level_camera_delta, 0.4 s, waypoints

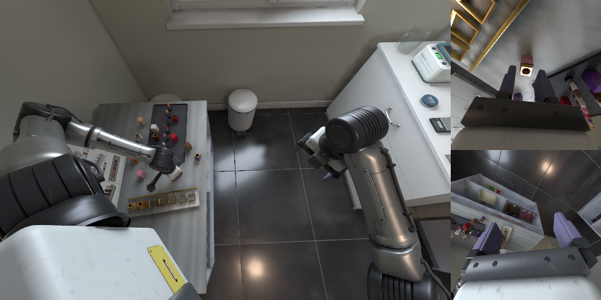R 241 475 171, 0 100 0, 65 0 -76, 94. L -226 794 230, 0 100 0, -72 0 69, 36. Base. Camera 857, 0 92 40, 100 0 0

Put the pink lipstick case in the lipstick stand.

R500500500 L498534500501501500500 B500500500
